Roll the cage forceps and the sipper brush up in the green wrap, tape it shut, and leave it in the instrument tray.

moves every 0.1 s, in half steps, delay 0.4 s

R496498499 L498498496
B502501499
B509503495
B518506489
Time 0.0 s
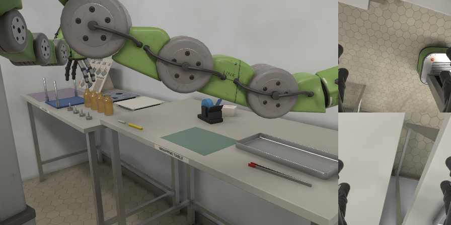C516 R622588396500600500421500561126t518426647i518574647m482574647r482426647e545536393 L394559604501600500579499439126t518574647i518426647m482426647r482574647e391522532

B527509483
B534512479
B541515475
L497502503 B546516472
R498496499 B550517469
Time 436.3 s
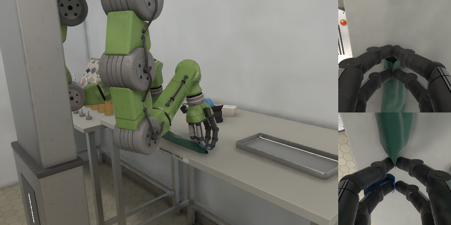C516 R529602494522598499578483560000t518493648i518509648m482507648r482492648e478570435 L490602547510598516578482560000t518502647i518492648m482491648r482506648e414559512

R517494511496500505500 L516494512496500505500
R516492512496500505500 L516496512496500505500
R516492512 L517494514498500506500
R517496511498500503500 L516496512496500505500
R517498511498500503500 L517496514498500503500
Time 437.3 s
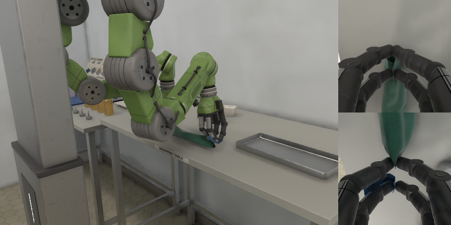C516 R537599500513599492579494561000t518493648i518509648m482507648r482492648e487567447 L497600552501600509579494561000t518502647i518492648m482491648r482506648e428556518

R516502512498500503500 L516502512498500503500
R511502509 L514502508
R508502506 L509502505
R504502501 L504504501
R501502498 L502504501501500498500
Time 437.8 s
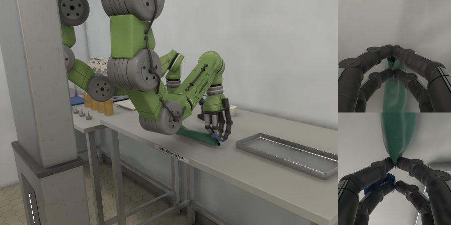C516 R542600504509599489579499561000t518493648i518509648m482507648r482492648e493564454 L502600557497600506579499561000t518502647i518492648m482491648r482506648e436554522

R498506499501500498500 L500504500502500497500
R498508499502500497500 L498506499502500497500
R498508499504500495500 L497508498504500495500
R498506499505500494500 L498508499504500495500
R498506499505500494500 L498508499504500495500
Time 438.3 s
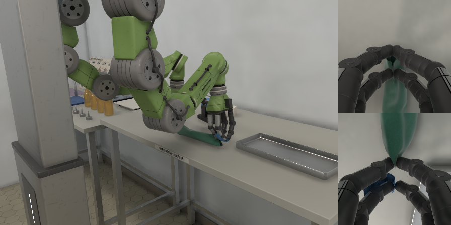C516 R544601506509599489579500561000t518493648i518509648m482507648r482492648e494564455 L505601558497600506579499561000t518502647i518492648m482491648r482506648e438554523

R498506499504500495500 L498506499505500494500
R497506498505500494500 L495506496505500494500
R494506495506500492500 L492504494506500492500
R491506493506500492500 L489506491506500492500
R489504491507500491500 L487504490507500491500
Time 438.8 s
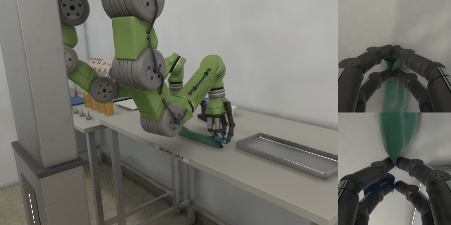C516 R544603506513599492579495561000t518493648i518509648m482507648r482492648e492566453 L505603558500600509579495561000t518502647i518492648m482491648r482506648e436556522

R486504489507500491500 L486504489507500491500
R486504489507500491500 L486504489507500491500
R486504489507500491500 L487506490507500491500
R486504489507500491500 L487506490507500491500
R487504490506500492500 L487506490506500492500
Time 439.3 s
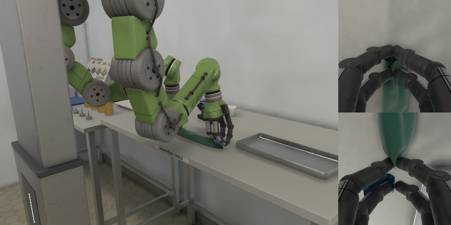C516 R543605505520598497578486560000t518493648i518509648m482507648r482492648e487569447 L503605557507599515578485561000t518502647i518492648m482491648r482506648e428559518

R489504491505500494500 L487504490505500494500
R489506491504500495500 L489504491505500494500
R489506491505500494500e484492475 L491504493505500494500e485504493
R489506491505500494500 L491504493504500495500
R490506490504500495500 L491506493504500495500
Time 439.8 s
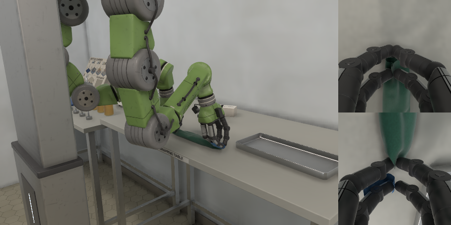C516 R540606503527596503577477559000t518493648i518509648m482507648r482492648e482570441 L500606555514597520577476560000t518502647i518492648m482491648r482506648e421561515

R490508490504500495500 L489508491504500495500
R489506491504500495500 L491506493504500495500
R489506491 L491506493502500497500
R491506493502500497500 L491506493502500497500
L494504495
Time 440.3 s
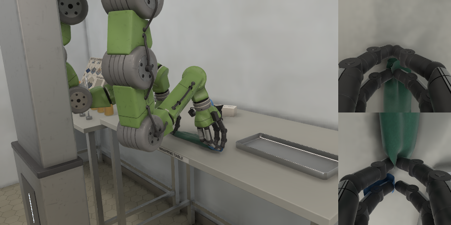C516 R538608501531595506576471558000t518493648i518509648m482507648r482492648e478569435 L498608553519595524576471559000t518502647i518492648m482491648r482506648e415562513

hold
hold
hold
hold
hold
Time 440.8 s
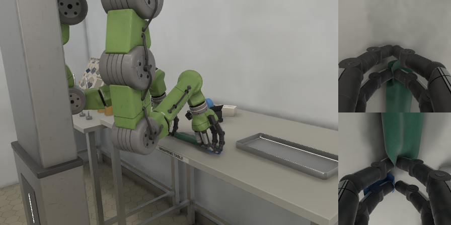C516 R536609499534594508575468558000t518493648i518509648m482507648r482492648e476569430 L497609552522594526574467558000t518502647i518492648m482491648r482506648e411562512

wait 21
R497498498t500509496i500486494m500488494r500512494 L497498498t500486492i500521489m500521489r500478488
Rt500503497i500493496m500495496r500505496 L495496496t500496496i500511493m500511494r500489493
R495498496t500494498i500503498m500505498r500496498 L494494495t500508499i500498498m500498498r500504498
R495496496499498502500t500491499i500507499m500509499r500492499 L494494495497500500500t500513499i500492499m500493499r500510498
R495496496t500491500i500508500m500510500r500491500 L495494496t500511500m500492500r500510499
R495496496499500502500t500495500i500506500m500506500r500492500 L495494496499500502500
R495498496i500502500r500495500 L494496495m500497500r500503500
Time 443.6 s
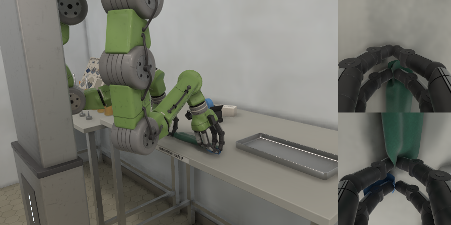C516 R536609499534594508575468558000t518493648i518509648m482507648r482492648e475569430 L496609551522594526575467558000t518503647i518492647m482491647r482506648e411562511

R495496493498500503500r500497500 L494496495498500503500
R493496492496500505500r500498500 L492496494496500505500
R494496495496500505500 L492496494496500505500
R494496495496500505500r500501500 L492496494496500505500
R495494493496500505500 L492496497496500505500m500501500
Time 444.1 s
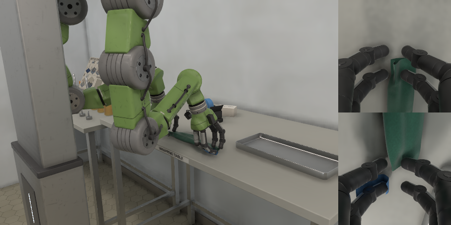C516 R535609498533594508575469558016t518484646i518516647m482516646r482483646e475569430 L495608550521595525575468558015t518516647i518485646m482484646r482516646e410562511

R495492493495500506500r500502500 L492496497495500506500
R494494495495500506500r500502500 L494494495495500506500
R495494496495500506500 L495492496496500505500
R495492496496500505500r500502500 L497490498496500505500
R497488498496500505500 L497490498495500506500
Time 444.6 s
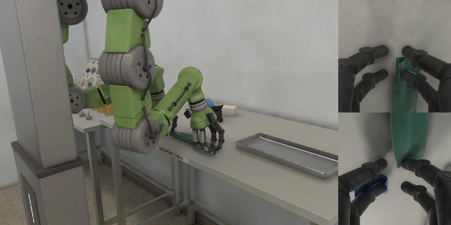C516 R534608497529596505576474559016t518484646i518516647m482516646r482482646e476569431 L493607549517596522576473559015t518516647i518484647m482484646r482516646e411561512

R495486496496500505500 L498486499495500506500
R498484496495500506500 L498484499496500505500
R499482494495500506500 L498482499496500505500
R498482496495500506500 L497482498496500505500
R497480498496502505500 L496478499496500505500
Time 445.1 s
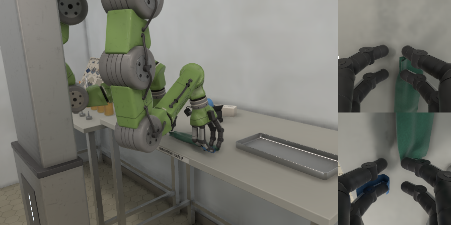C516 R532606496524597501577480560016t518484646i518516647m482516646r482484646e478569434 L492606549512598518577479560015t518516647i518484647m482484646r482516646e414561512

R498478499496500505500 L496476499495500506500
R498480499496500505500 L497478500495500506500
R498486499r500500501 L500486500
L498494499
hold
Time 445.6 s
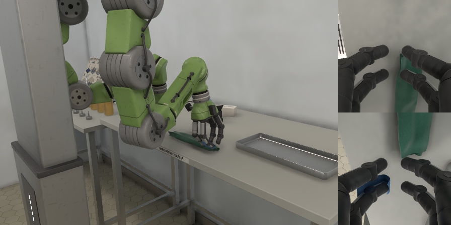C516 R532601495519598497579487560016t518484646i518516647m482516646r482485646e480568438 L492600548508599514578485561015t518516647i518484647m482484646r482516646e418558514

hold
hold
Rr500499499
Re503508505 L498494499501500498500t500502500i500497500m500497500r500502500e500508500
L495486496504500495500
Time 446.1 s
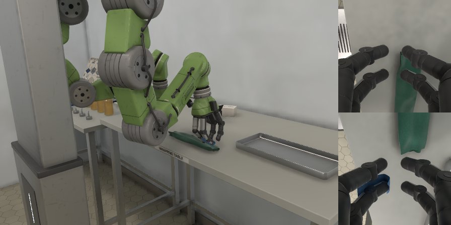C516 R532599495517598496579489561016t518484646i518516647m482516646r482484647e481567439 L491598548505599512578488561015t518516647i518484647m482484646r482516646e419557514

L494478495503500492500t500502500
L495470493506502489500
L493466492507502488500
L492464491506502487500
L493462492507500485500
Rr500501500 L492462494507500485500
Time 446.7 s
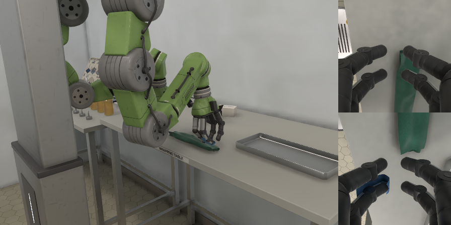C516 R532599495517598496579489561016t518484646i518516647m482516646r482484646e481568440 L491595548509599514578484561020t518518647i518482647m482482646r482518646e417558513

L493464492507500485500
L493464492506502487500
L493470492506502489500
L495474493505502491500
L497482495503500492500
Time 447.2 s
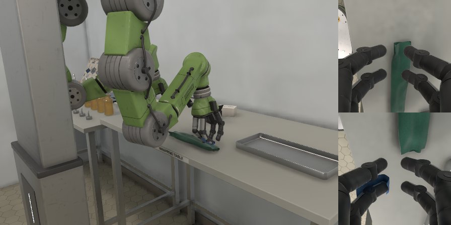C516 R532599495517598496579489561016t518484646i518516647m482516646r482484646e482568440 L490587547520596519576472559021t518518647i518482647m482482646r482518646e411558511

hold
hold
hold
L506496528511492496500
L517492556520486490500
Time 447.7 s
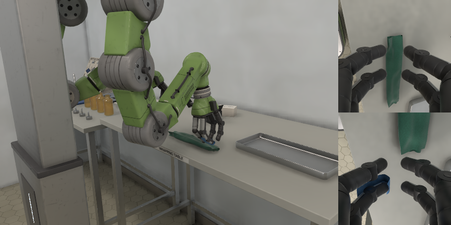C516 R532599495517598496579489561016t518484646i518516647m482516646r482484646e482568440 L489579545530593523573462556021t518518647i518482647m482482646r482518646e406558510

L521486570526484487500
L520482569527484485500
L519480566527484485500
Rr500499501 L520476565525484484500
L522472563525484481500
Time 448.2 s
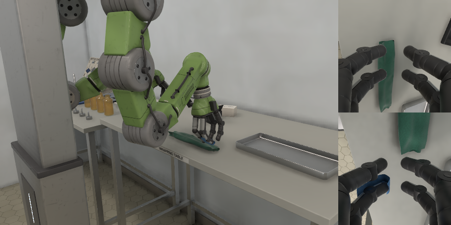C516 R532599495517598496579489561016t518484646i518516647m482516646r482484646e482568440 L491578551532590531569456557021t518518647i518482647m482482646r482518646e407559510

L521468560525486481500
L519466556526488480500
Rr500501500 L516464554525490479500
L516462551525492479500
Rr500501499 L517460549525492479500
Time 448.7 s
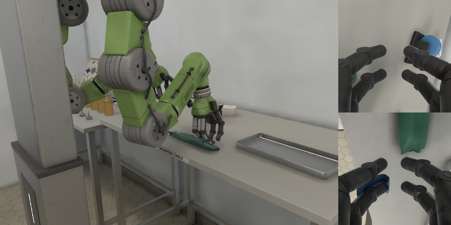C516 R532599495517598496579489561016t518484646i518516647m482516646r482483647e481568440 L497573569537576553554436554021t518518647i518481647m482482646r482518646e411562511

L518458545523492477500
L519458540522494479500
L520456536523496477500
L521456532521498476500
L519456528521500476500
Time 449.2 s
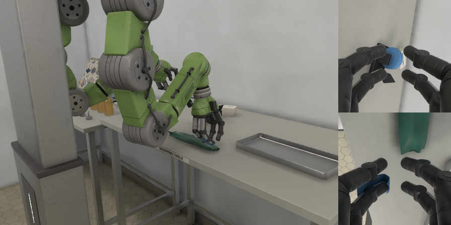C516 R532599495517598496579489561016t518484646i518516647m482516646r482484647e481568440 L503562585543554572535416542021t518518647i518481647m482482646r482518646e414565512

L519454525520502478500
L520454520520502478500
Rr500499500 L520454516519504476500
L520456513519506476500
L520458510519508476500
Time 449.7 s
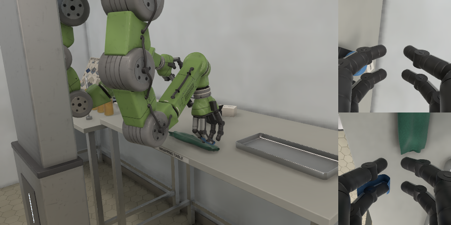C516 R532599495517598496579489561016t518484646i518516647m482516646r482485646e482568440 L508552593549533580518406528021t518518647i518481647m482482646r482518646e415566513

L519458508519508476500
L519458502517510478500
L520458498516512480500
L519460495516512480500
L518462494516514480500
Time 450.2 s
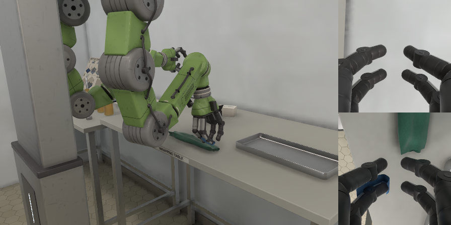C516 R532599495517598496579489561016t518484646i518516647m482516646r482484646e481568440 L514540598557509582499401512021t518518647i518481647m482482646r482518646e417567513

L517464491515516481500
L518466486515518481500
Rr500501500 L518468484512518481500
L518470481512520484500
L517472478512520484500
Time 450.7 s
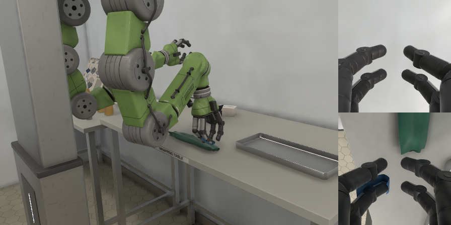C516 R532599495517598496579489561016t518484646i518516647m482516646r482484646e481568440 L519529598564487575481402499021t518518647i518481647m482482646r482518646e418568514

L513478480510518487500
L509484482507514491500
L508490483508512493500
Rr500500501 L508490483508512493500
L509488482506514492500
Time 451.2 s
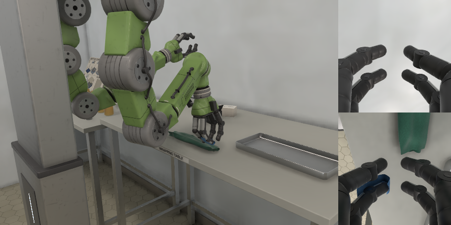C516 R532599495517598496579489561016t518484646i518516647m482516646r482484646e481568440 L525521594572469562466406493021t518518647i518481647m482482646r482518646e419568515

R498498499500500500500e503506505 L510484477506518492500e489406491
L512490471508524493500
R500498500500500500500 L513484467511526493500e503456502
Rr500500499 L513486464511528493500
L513494464511528493500
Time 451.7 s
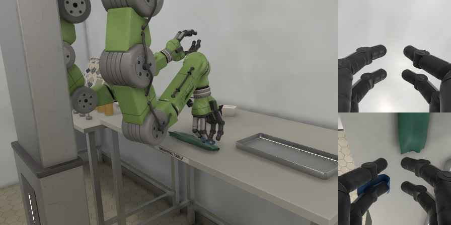C516 R532598495517598496579489561016t518484646i518516647m482516646r482484647e481566439 L527517590576460552458410491021t518518647i518481647m482482646r482518646e419561514

Rr500499499 L511498463509528495500
L508500461508528496500
L507502459507528498500
L507506459507528501500
L504510460506528502500
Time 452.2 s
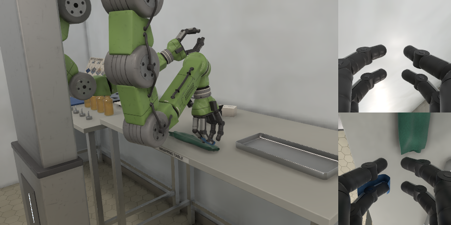C516 R532599495517599495579490561016t518484646i518516647m482516646r482485647e482568440 L531515580583452529451413495021t518518647i518481647m482482646r482518646e419550515

L502512458506528502500
L502516458506528505500
L501520460508528506500
L499516472503522505500
L498508486503512502500
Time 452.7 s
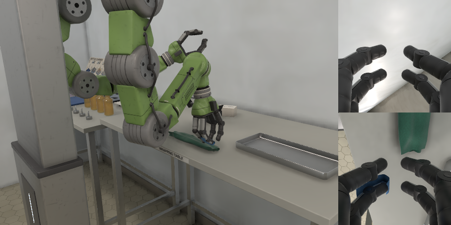C516 R532599495517599495579490561016t518484646i518516647m482516646r482484646e482568440 L533517570587450505450413502021t518518647i518481647m482482646r482518646e421550516

Rr500500501
hold
hold
Rr500501500
hold
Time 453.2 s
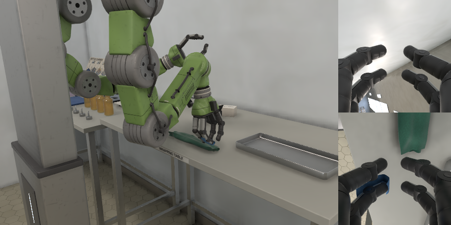C516 R532599495517599495579490561016t518484646i518516647m482516646r482484646e482568440 L534520562588453489454412507021t518518647i518481647m482482646r482518646e422550517

L498496499
hold
L498496496
Rr500501499
hold
L498500496500502500500
L497506490500508503500
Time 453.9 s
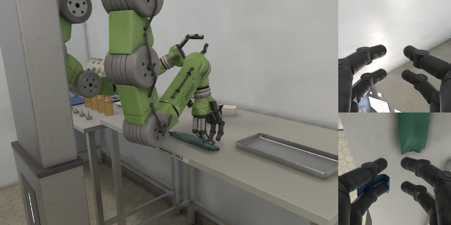C516 R532599495517599495579490561016t518484646i518516647m482516646r482484647e482568440 L534520562588454488454411507021t518518647i518481647m482482646r482518646e422550517

L495514483502514504500
Rr500499500 L496518479502516504500
L495518478501518506500
L495520478502518507500
L492524478504518508500
L492526478503518510500
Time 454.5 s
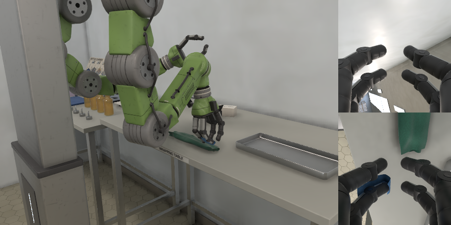C516 R532599495517599495579490561016t518484646i518516647m482516646r482485646e482568440 L533521560588455484456411509021t518518647i518481647m482482646r482518646e422550518

L490524480503518510500
Rr500499501 L490524480503516510500
L490526480503516510500
L489526481501516511500
L490526484501516511500
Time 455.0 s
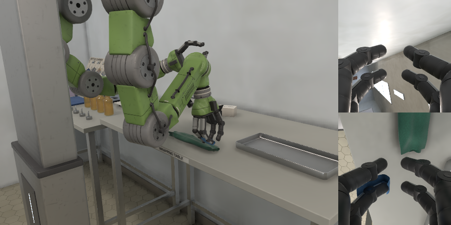C516 R532599495517599495579490561016t518484646i518516647m482516646r482484646e482568440 L532528555587461470463408514021t518518647i518481647m482482646r482518646e423550519

Rr500501500 L490528484503516512500
L488530483502516514500
L485532483502516514500
Rr500501499 L484534485503516515500
L486534486503516515500
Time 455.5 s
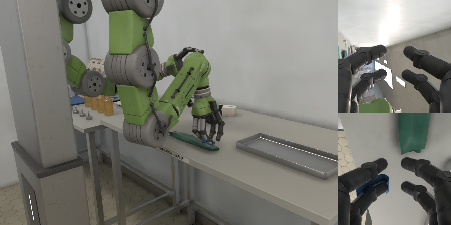C516 R532599495517599495579490561016t518484646i518516647m482516646r482483647e482568440 L530535550585469457474405517021t518518647i518481647m482482646r482518646e424550520

L486534486503514515500
L484534488503514515500
Rr500499500 L483534489502514517500
L483536489502514517500
L480538490504512518500
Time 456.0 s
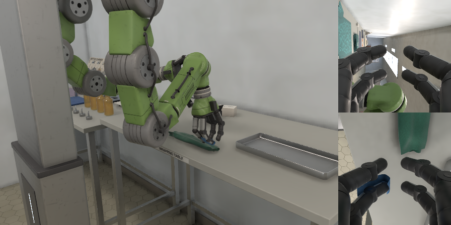C516 R532599495517599495579490561016t518484646i518516647m482516646r482485646e482568440 L527544546581481445489402518021t518518647i518481647m482482646r482518646e425550522

L480538490504512518500
L479536491504512518500
L478538493502512520500
L475538496504512521500
L473538499504512521500
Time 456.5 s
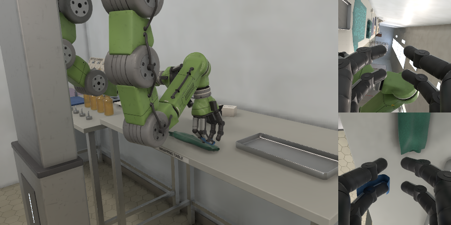C516 R532599495517599495579490561016t518484646i518516647m482516646r482484646e482568440 L522554543576493436505401516021t518518647i518481647m482482646r482518646e426550524

Rr500500501 L474538500504510521500
L474536500504510521500
L474536500504510521500
L475538503505508519500
L476536501505508519500
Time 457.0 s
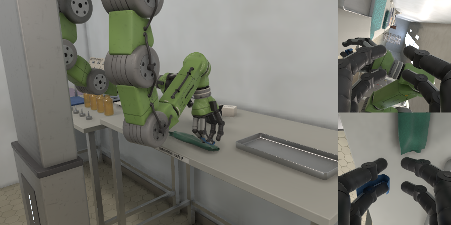C516 R532599495517599495579490561016t518484646i518516647m482516646r482484646e482568440 L516564542569508428523404512021t518518647i518481647m482482646r482518646e427549526

L484520500
Rr500500499
L498500499
Rr500500499
hold
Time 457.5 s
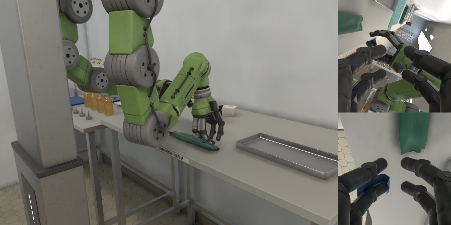C516 R532599495517599495579490561016t518484646i518516647m482516646r482484647e482568440 L510575543561521424541409507021t518518647i518481647m482482646r482518646e428548528

hold
R500494500
R500484503503500500500
R502478507
R502478507503500500500
R503478510504500501500r500500501
R501478511506500499500
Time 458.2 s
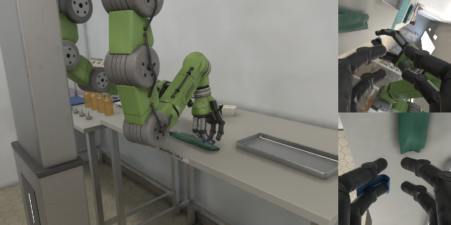C516 R532598495517598495579489561016t518484646i518516647m482516646r482484646e482568440 L509576543560523424542410506021t518518647i518481647m482482646r482518646e428548528

R500478513
R500480516504500498500
R501482518506500499500
R502482520506500499500
R501482518
